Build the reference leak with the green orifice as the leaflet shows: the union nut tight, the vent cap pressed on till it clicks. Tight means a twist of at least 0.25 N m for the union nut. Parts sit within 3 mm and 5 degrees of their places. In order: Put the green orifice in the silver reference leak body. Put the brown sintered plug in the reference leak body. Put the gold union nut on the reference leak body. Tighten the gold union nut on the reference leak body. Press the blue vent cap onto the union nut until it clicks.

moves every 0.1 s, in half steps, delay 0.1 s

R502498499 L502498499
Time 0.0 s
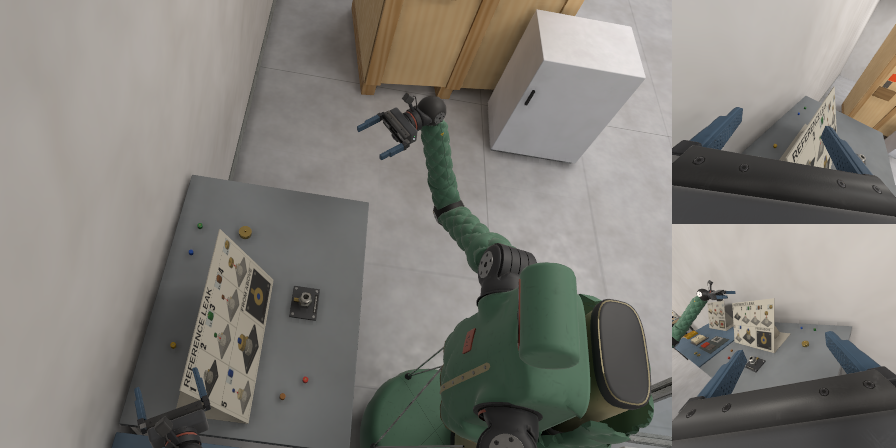C558 R566804501416518449449507586110e662909517 L451803326463525589592499538110e552846198

R502494499 L502494499
R503486497e498488501 L503486497e495494507
R503474497e498476501 L503474497e495480507
R503464497e499466498 L503462497e495470507
R502454499e498456501 L503454497e494462508
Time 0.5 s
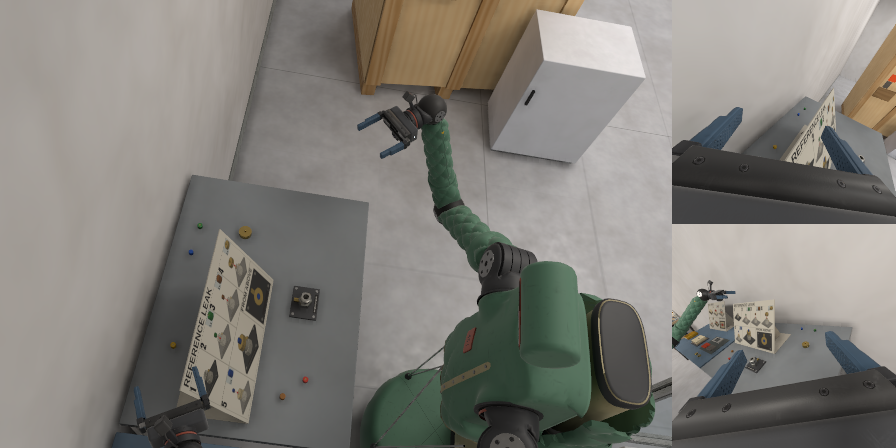C558 R566801501416518449449507586110e662904517 L451800326463525589592499538110e552841198

R502446499e497448505 L502446499e492458509
R502444499e497446508 L502444499e491456508
R504448499e498450504 L502448499e492458507
R504450499e498454501 L503452497e495460507
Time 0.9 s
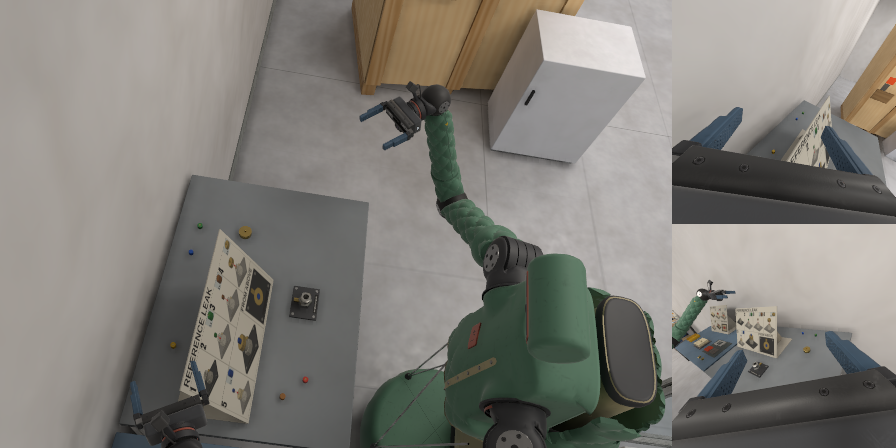C558 R566790501416518449449507586110e662894518 L451789326463525589592499539110e551832198

R503452497e498454501 L503452497e495460507
R502454499e498456501 L503454497e494460508
R502454499e498454501 L502452499e494460508
R502454499e499456498 L502454499e494460508
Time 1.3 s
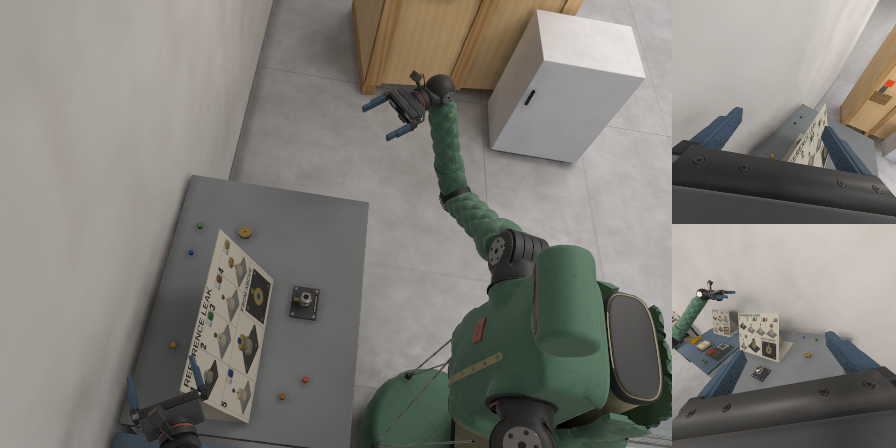C558 R566781501416518449449507586110e662884518 L451780326463525589592499538110e551822198

R503454497e498454501 L503454497e495460507
R503454497e498456501 L503456497e495462507
R503456497e498458501 L503456497e494462508
R503458497e497460500 L503458497e494464508
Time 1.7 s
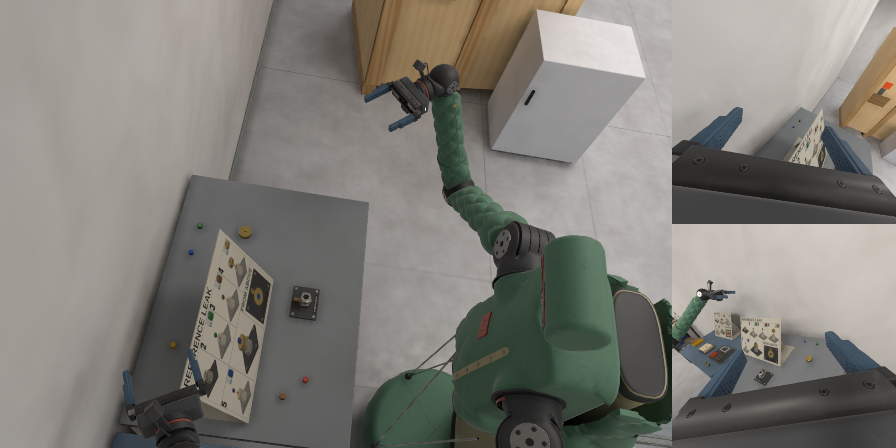C558 R566772501416518449449507586110e662875518 L451770326463525589592499538110e551813198

R502454499e498456501 L502454499e494462508
R502454499e498456501 L502456499e494462508
R503454497e498456501 L503454497e494462508
R503454497e498456501 L503452497e494462508
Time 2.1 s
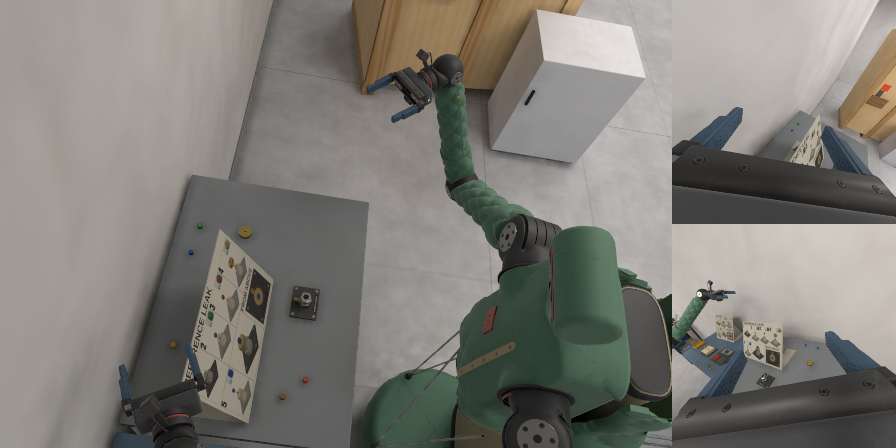C558 R566763501416518449449507586110e662866518 L451762326463525589592499538110e551804198

R503456497e500458500 L503456497e494462508
R503466497e500466494 L503466497e495466507
R503476497e499476493 L503476497e497476505
hold
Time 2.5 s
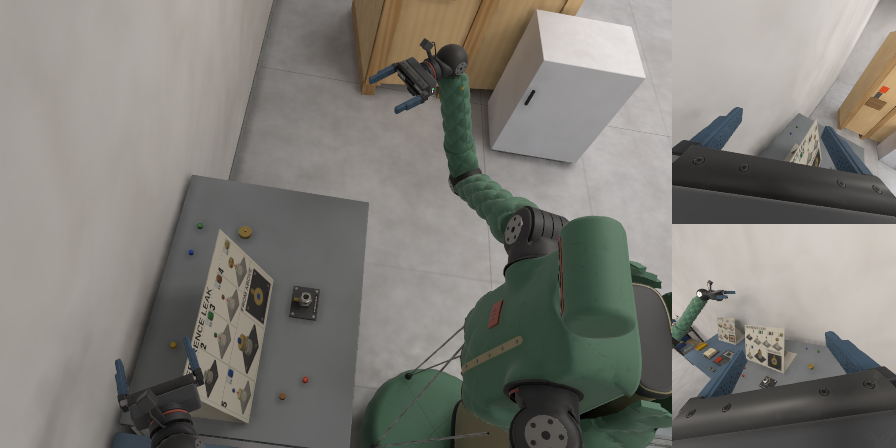C558 R566755501416518449449507586110e662859517 L451754326463525589592499538110e552796198

R502494499
hold
hold
hold
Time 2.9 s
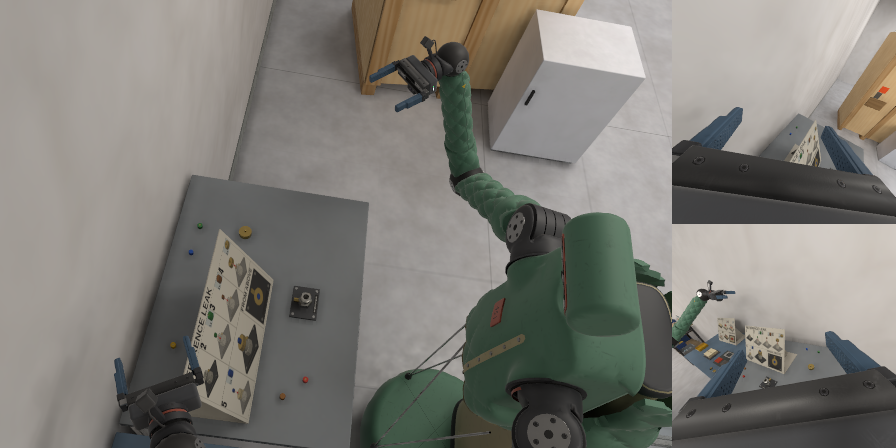C558 R565755501416518449449507586110e662859517 L451753326463525589592499538110e552796198

R489504494502500499492 L503496497
R467516486502502499484
R434534478505504496500
R409550471505506493492
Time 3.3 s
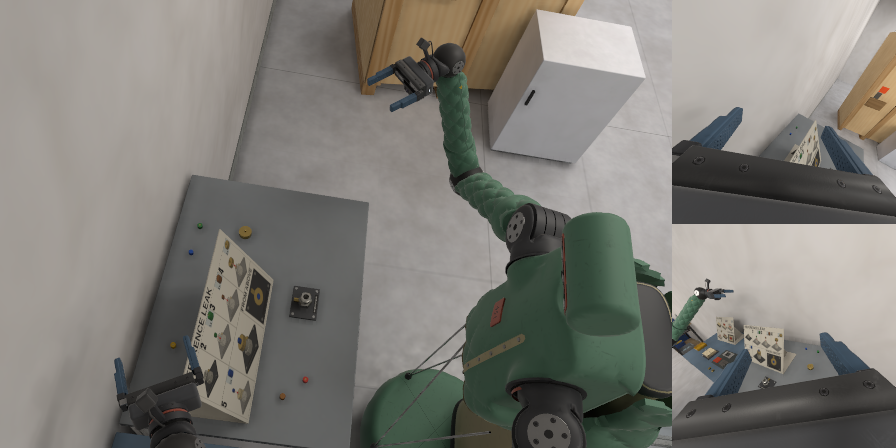C558 R560757500416519450450507586094e661859517 L451753326463525589592499539110e552796198

R397558470506508489500
R396562468508510488492
R397562470509512487500e476474518
R400564470510514484492e467472520
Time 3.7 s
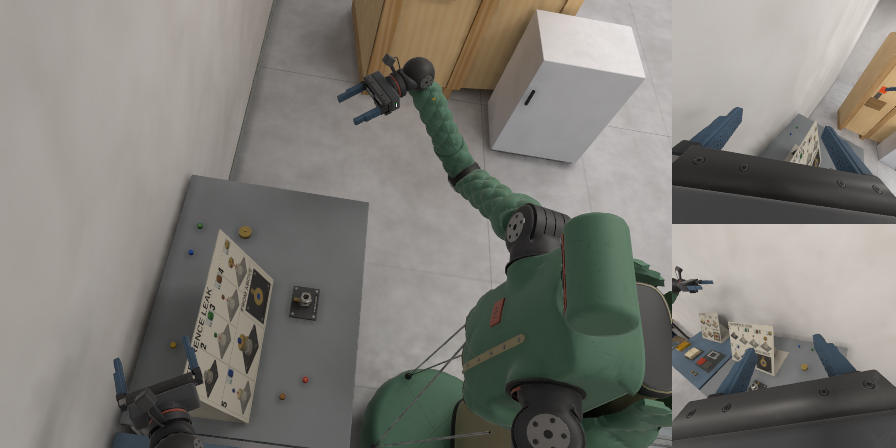C558 R538771493415529456455506589078e659855519 L451753326463525589592499538110e552796198

R399566468510514484500e457468521
R400568470508514482492e449470518
R401566472508514482500e438474511
R401568472508514482492e428480502
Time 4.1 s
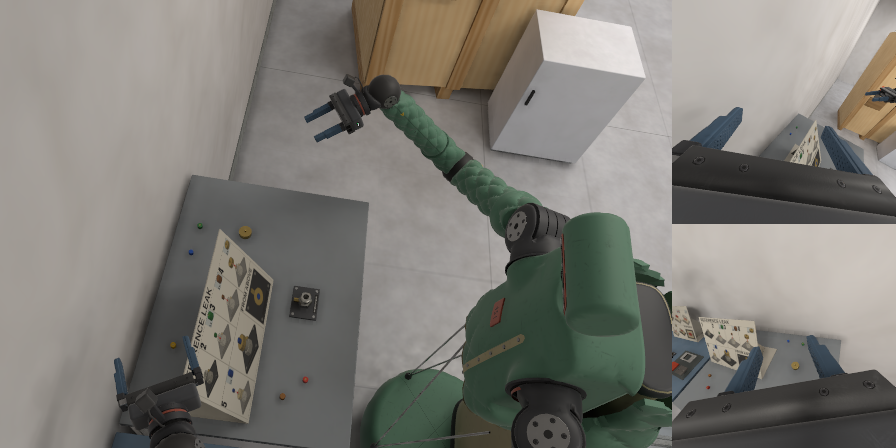C558 R516785488416542466465505593062e650849523 L451753326463525589592499539110e552796198

R401572472508514482500e416490491
R403574473508514482492
R406574473507514483500
R407574472506514482492
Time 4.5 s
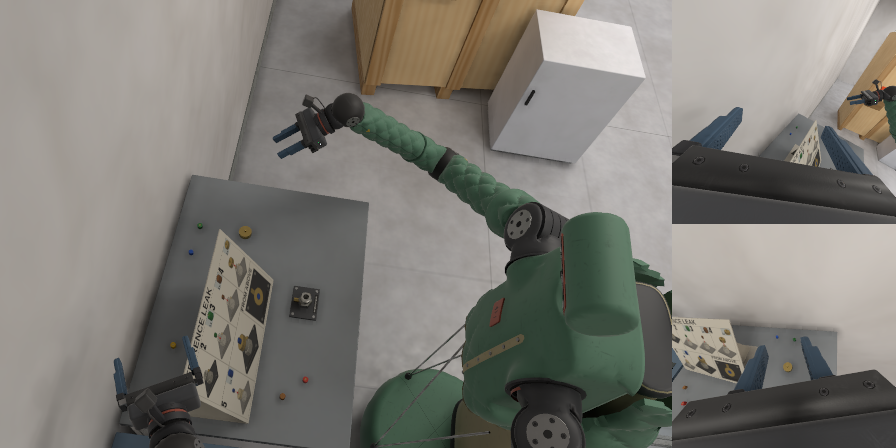C558 R495801482419554477475503597046e634848520 L451753326463525589592499538110e552796198

R410578472506514482500
R411578474506514482500e407516451
R414584474506514482500e408520442
R414586474504514480500
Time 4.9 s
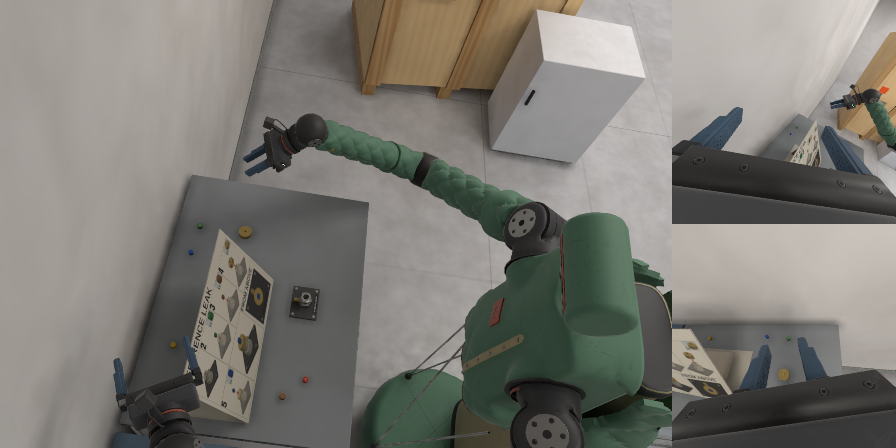C558 R475818476426566487484503599038e616851512 L451753326463525589592499539110e552796197

R419588477504514480500
R421592476503514482500
R428596478503514482500
R433600481503514482500
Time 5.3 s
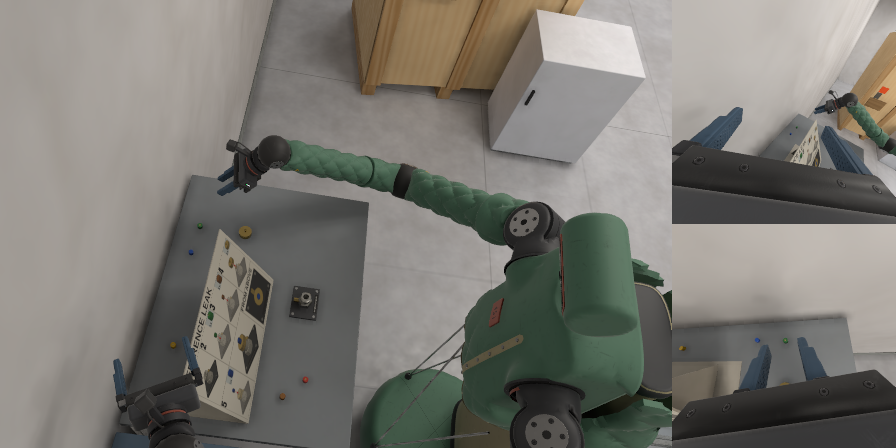C558 R457838471435576495494502600038e602853501 L451753326463525589592499539110e552795197

R446598486503514482500e441514440
R457594487501512483500e449514441
R470582489500510487500e461512452
R479562494501508492500e470506465
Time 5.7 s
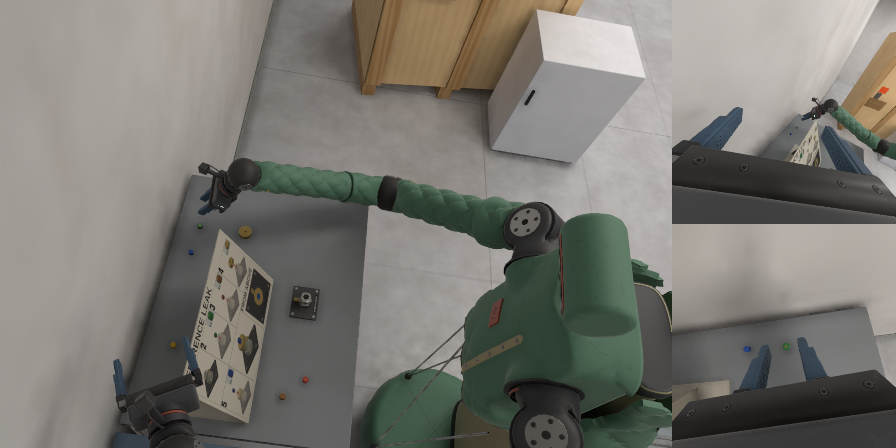C558 R446860468445584501503501600038e593855491 L451753326463525589592499538110e552795197

R492540499500504494500e478504474
R497520500500502497500
R501506502500502497500
hold
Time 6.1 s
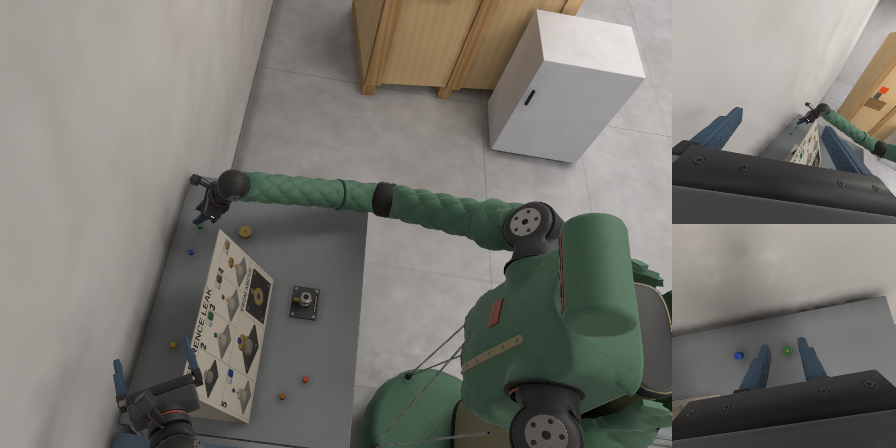C558 R443868467449586503506500600038e591856489 L451753326463525589592499539110e553795197

hold
hold
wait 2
R504494505
hold
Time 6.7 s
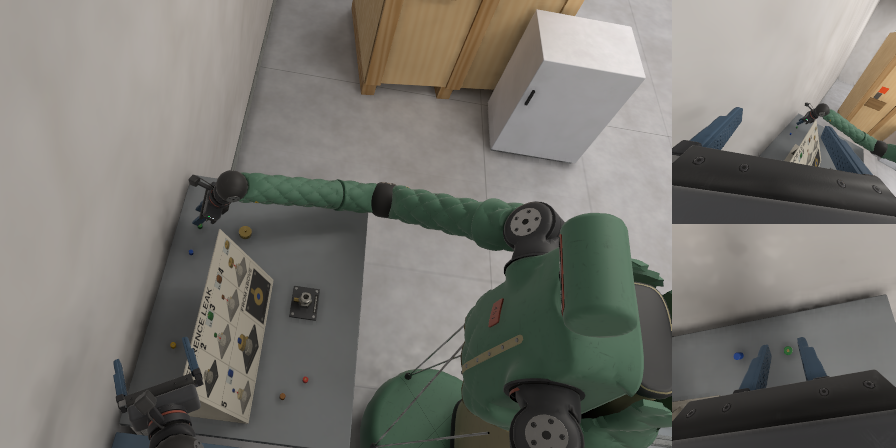C558 R443868467449586503506500600038e591856489 L451753326463525589592499538110e552795197

hold
hold
R503510500
R503522500500500500495
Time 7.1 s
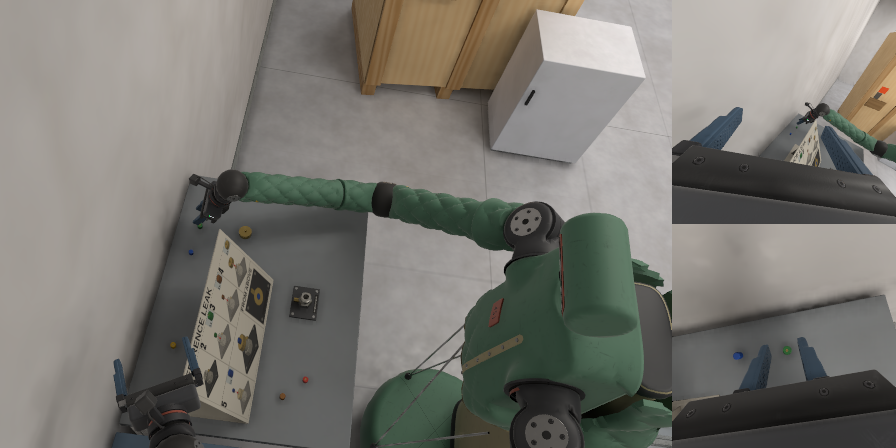C558 R444868467449586503507500600038e591856489 L451753326463525589592499538110e552795197

R501536502
R501542502498500501491
R503540500
R503530500501500502488
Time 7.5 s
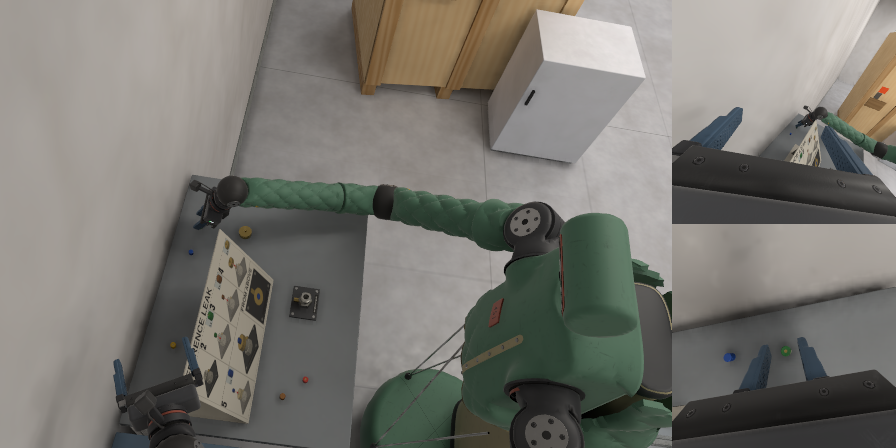C558 R444877467449586503507500600038e593859488 L451753326463525589592499538110e552795197

R501518502
R503510500500500500500
R503502500
hold
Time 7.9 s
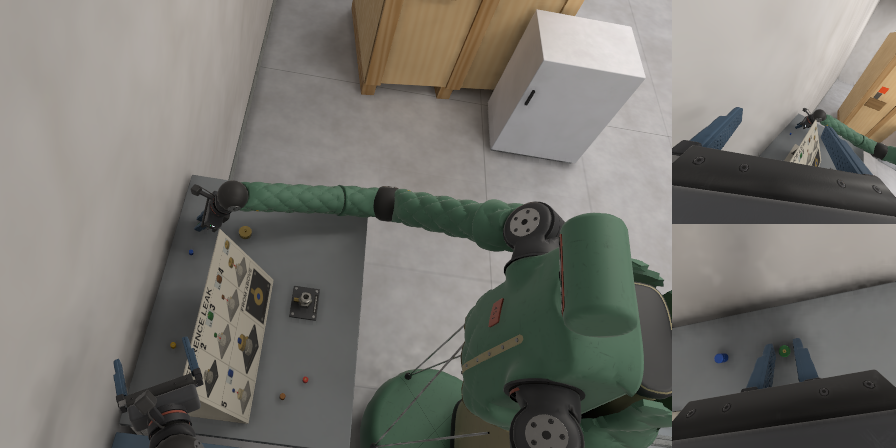C558 R444880467449586503507500600026e594860488 L451753326463525589592499538110e552795197

hold
hold
hold
R501496502500500500474
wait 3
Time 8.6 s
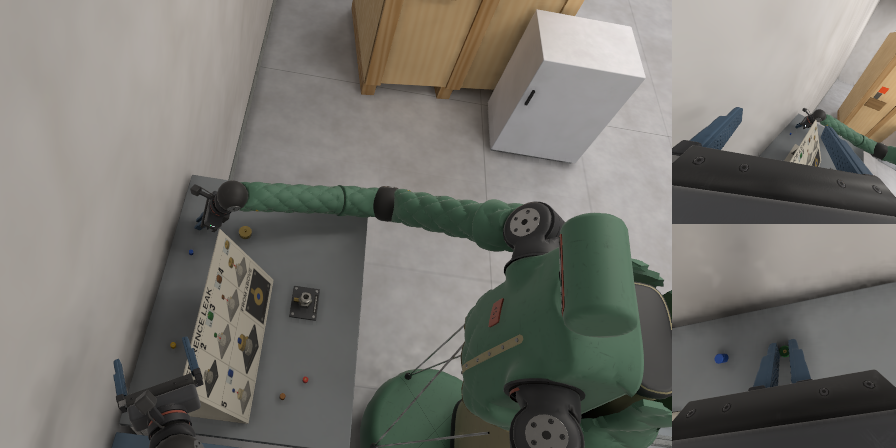C558 R443880467449586504507500600015e594859488 L451753326463525589592499538110e552795197

R504488502
R507472502
R526452496
R559440483e520506514
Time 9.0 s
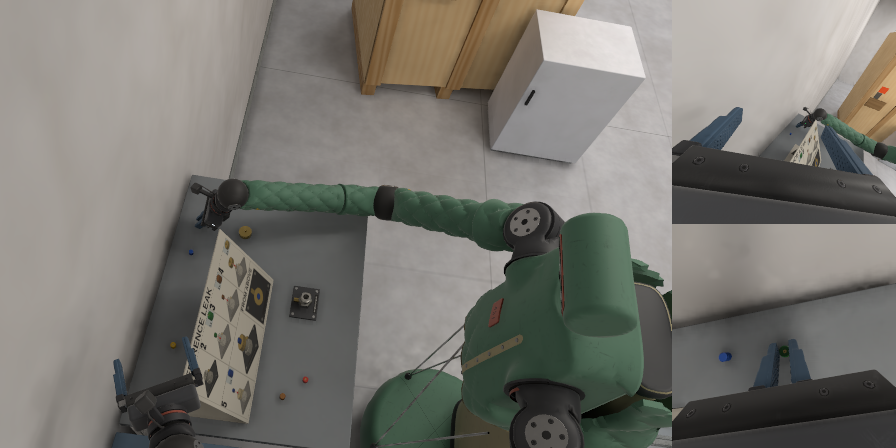C558 R445875467449586504507500600015e594858489 L451753326463525589592499538110e552795197

R589438468498498501500e537514518
R601448455500496500500e544518517
R603460448500494500500e544516515
R604474440499494498500e545520512
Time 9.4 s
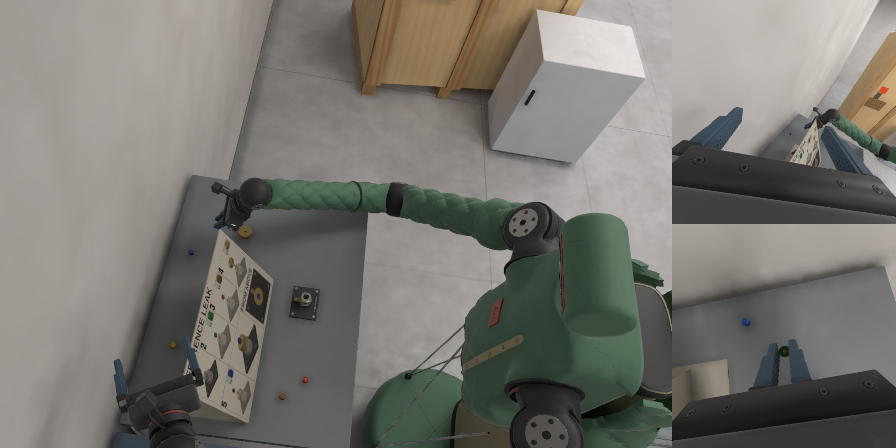C558 R465864458448585503504500600015e605862495 L451753326463525589592499538110e552795197

R600480438499494498500e542518509
R600482435499492498500e541518504
R601484434499492498500e538518501
R601488434499492498500e537520500
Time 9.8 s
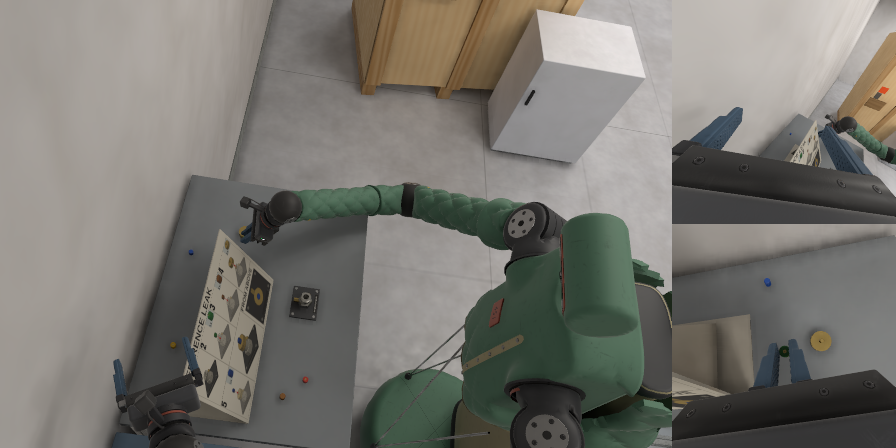C558 R486860444448586500499500600015e616866497 L451753326463525589592499538110e552795197

R600492432499494498500e534522497
R599494431499494498500e532522491
R598498426500492500500
R596502425500492500500
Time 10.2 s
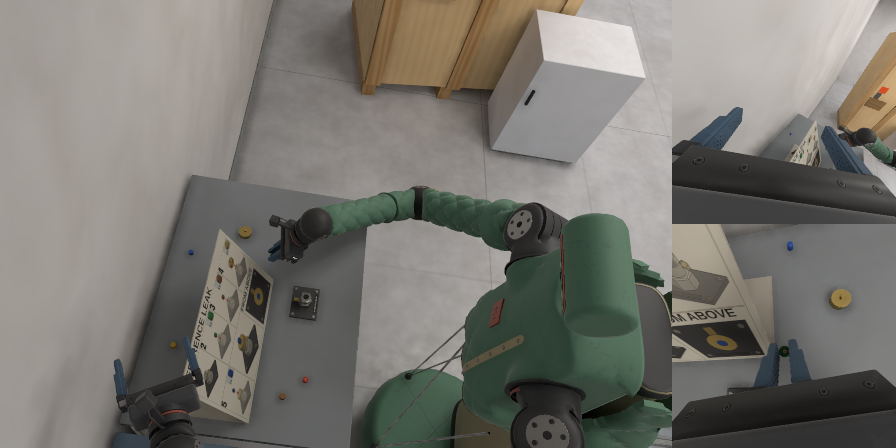C558 R506859429448586497494500600015e625870497 L451753326463525589592499538110e552796197

R592506426499494498500
R583510428499494498500e511496509
R569516436499494498500e503490513
R552520447500494500500
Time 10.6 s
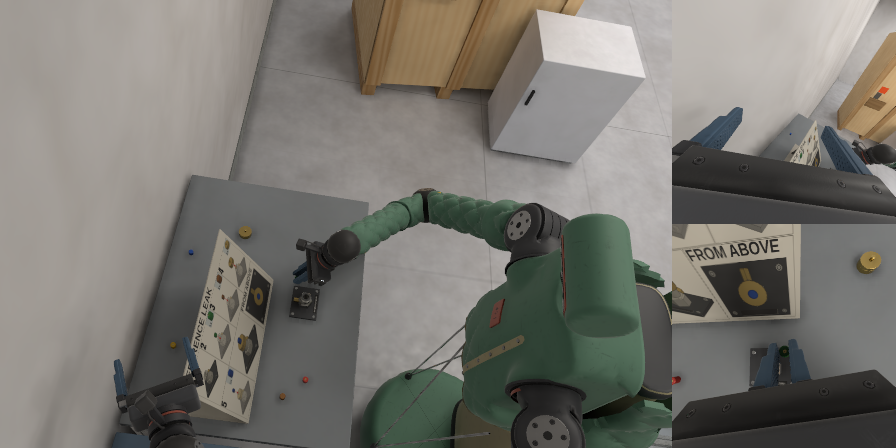C558 R523861414449586495490500599015e629871498 L451753326463525589592499538110e552796198

R533520461499494498500
R519512476
R509506489500498500500
hold
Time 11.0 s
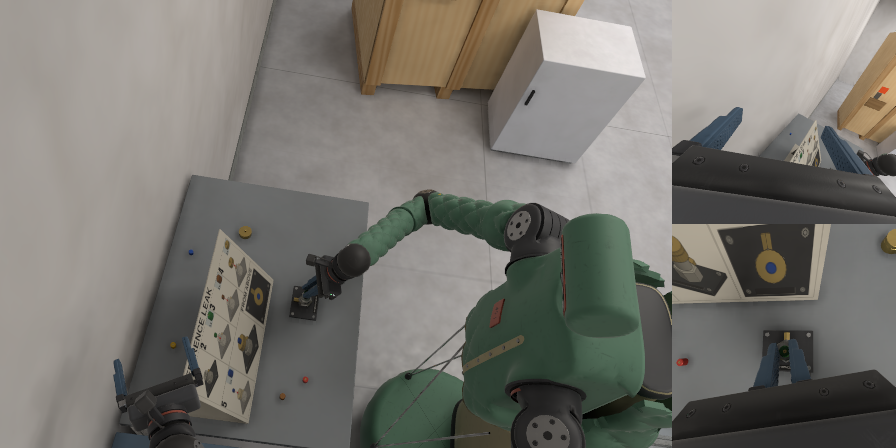C558 R528864408449586493487500599015e631873496 L451753326463525589592499538110e552796198

R501498502
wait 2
R501500502
R500504500
R500508500
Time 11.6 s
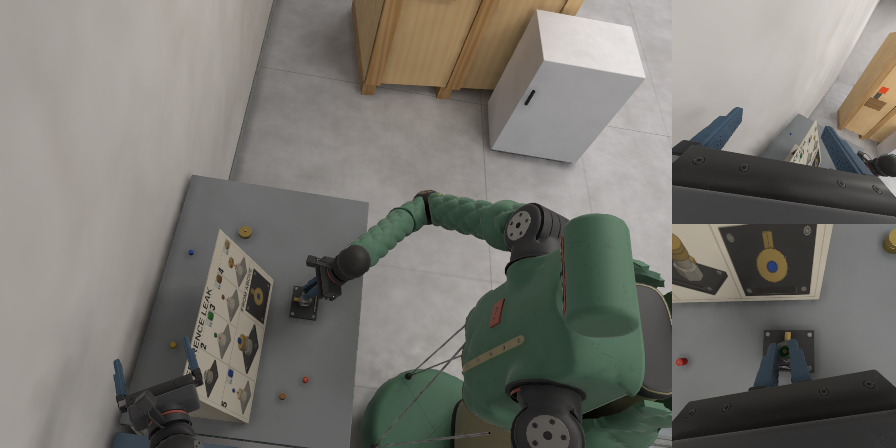C558 R528865408449586493487500599015e631873496 L451753326463525589592499538110e552796198

R503508500
R504508502
R504508502
R501508502
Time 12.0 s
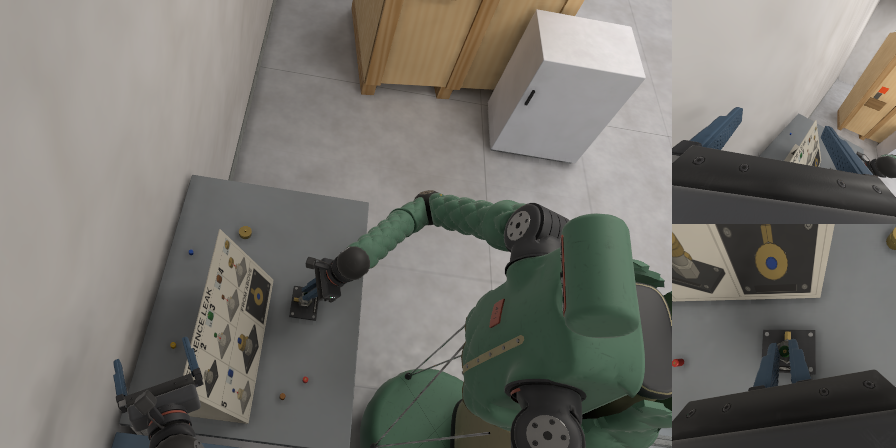C558 R528867408449586493487500599015e632873496 L451753326463525589592499538110e552796198

R501508502
R503506500
hold
hold
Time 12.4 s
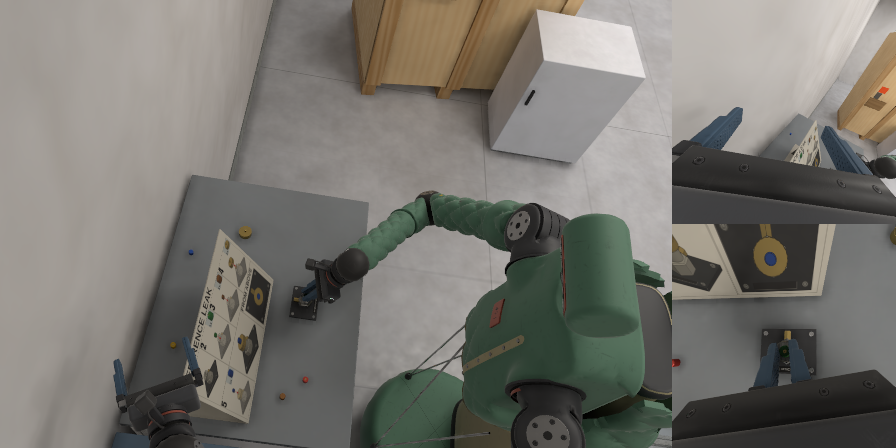C558 R528869407449586493487500599015e633874496 L451753326463525589592499538110e552796198

hold
R503498503500500500511
hold
R501498502
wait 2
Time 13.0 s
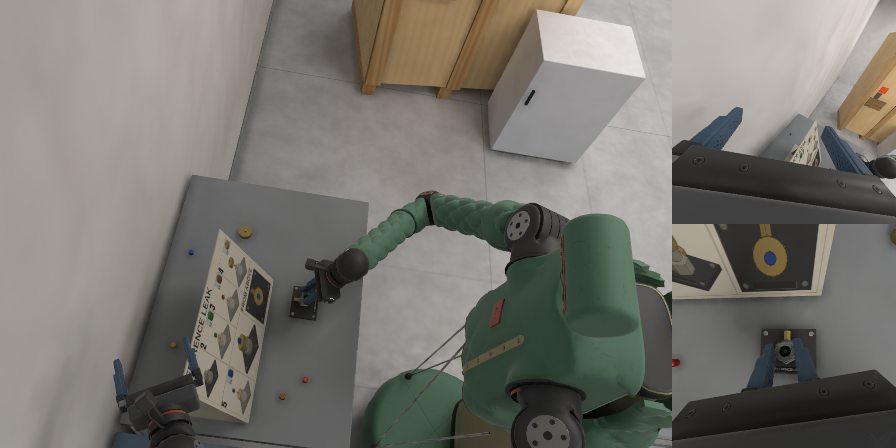C558 R528869408449586493487500599026e633874496 L451753326463525589592499538110e552796198

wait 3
R503480503500500500510 L515510505497498500490
R504456507500500500519 L532528509496496498480
R507424523500502500500e463468521 L556554515492494497500
R512402545500506503509e459436554 L574578521488490495489
